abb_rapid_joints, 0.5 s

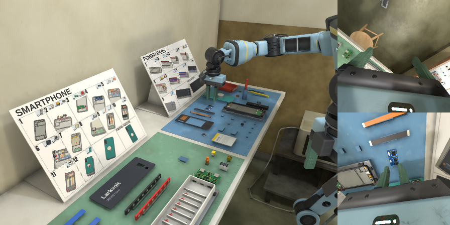R joints 85 52 -71 85 -105 87 -38, 534 -362 870, 0 0 -100, 93 -36 0, 24. L joints 124 93 -90 138 -80 100 -119, 290 389 1041, 0 0 -100, -25 97 0, 110. Torso joints 454. Base. Camera 530 855 1418, 15 -87 -46, -98 -17 0
T_ROB_R: MoveAbsJ [85.1,51.9,-70.8,85.1,-105.0,87.2,-37.9], vmax, fine, tool0;
T_ROB_R: g_MoveTo 24.0;
T_ROB_L: MoveAbsJ [124.0,93.1,-89.9,138.3,-80.4,99.5,-119.2], vmax, fine, tool0;
T_ROB_L: g_MoveTo 110.0;
Set_torso [454.1];
Set_base [0.0,0.0,0.0];

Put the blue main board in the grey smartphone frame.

T_ROB_R: MoveAbsJ [83.1,50.2,-71.5,81.4,-106.4,84.2,-38.1], vmax, fine, tool0;
Set_base [0.0,-0.1,0.0];
